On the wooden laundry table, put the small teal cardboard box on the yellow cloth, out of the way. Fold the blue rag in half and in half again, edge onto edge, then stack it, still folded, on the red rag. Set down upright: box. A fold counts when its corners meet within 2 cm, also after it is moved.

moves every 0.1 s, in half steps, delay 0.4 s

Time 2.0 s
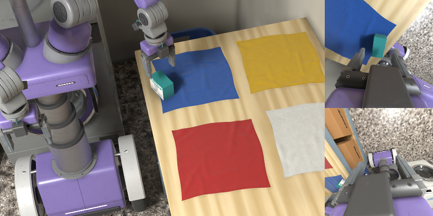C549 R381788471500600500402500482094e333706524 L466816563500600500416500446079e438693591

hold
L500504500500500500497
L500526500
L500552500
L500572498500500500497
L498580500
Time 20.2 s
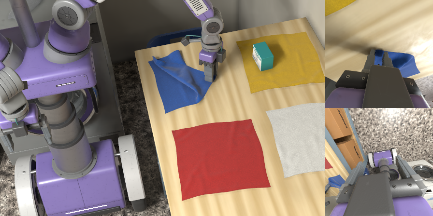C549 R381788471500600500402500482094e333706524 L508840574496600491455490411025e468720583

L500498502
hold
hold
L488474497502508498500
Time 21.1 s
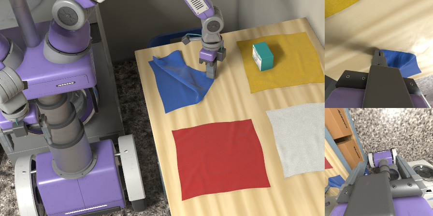C549 R381788471500600500402500482094e333706524 L508840576496600492454491412002e467718584

L441472462511532491500
L443480462511532489500
L445490460511532487500
L447500460509532487500
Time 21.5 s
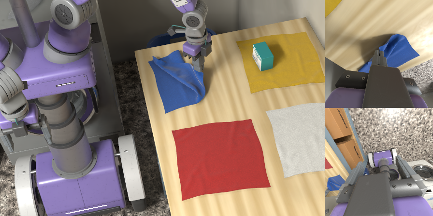C549 R381788471500600500402500482094e333706524 L497825571502600501435502424002e454705581

L449512460509532487500e484496475
L453522457507534487500e489504457
L461538455507532485500e488514421
L467548452505530486500e476526387
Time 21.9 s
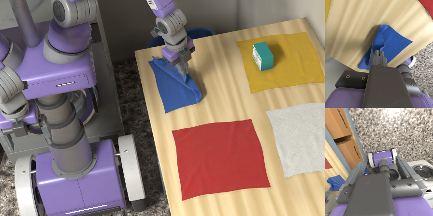C549 R381788471500600500402500482094e333706524 L484820562511599507420513442002e445698579

L479548457503524490500e472534388
L490542467501518492500
L497526482500510496500
L502510494
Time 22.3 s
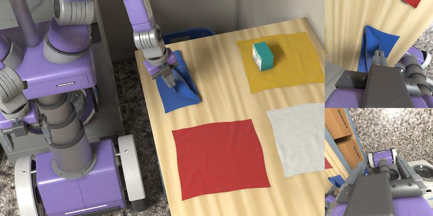C549 R381787471500600500402500482094e333706524 L475824555521597509411523462002e442699569

hold
L500500498
hold
hold
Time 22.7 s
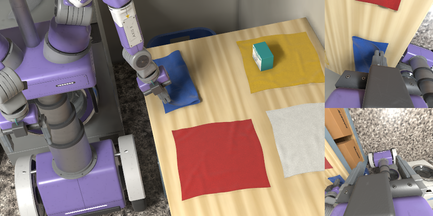C549 R381788471500600500402500482094e333706524 L471834546530595507408531478002e439705551

L495510490502502496500
L491518481503502492500
L491524483
L493524488
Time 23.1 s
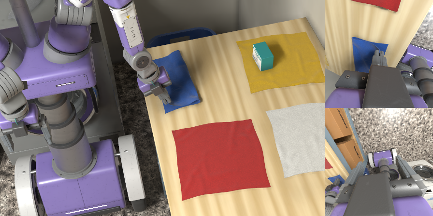C549 R381788471500600500402500482094e333706524 L471835546530595507407531478002e439706551

L498514496
L500504500
hold
hold
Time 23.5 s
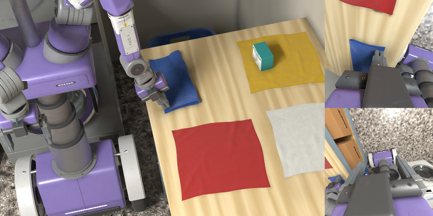C549 R381788471500600500402500482094e333706524 L469838543533594508409534479002e440709547

L500500500500500500514
hold
hold
hold
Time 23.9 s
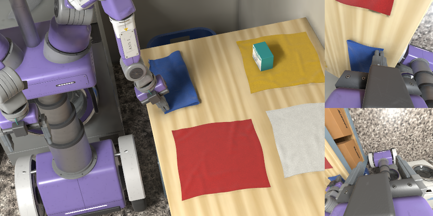C549 R381788471500600500402500482094e333706524 L469840543533594508408534479002e441711546

hold
hold
L498486500
L496460498
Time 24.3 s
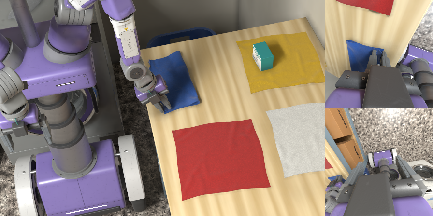C549 R381788471500600500402500482094e333706524 L469840543533594508408534479016e441711546

L498452498498490500500
L506464502496468502500
L514480501492450505503
L516490501490444507500
L516492503492442507505
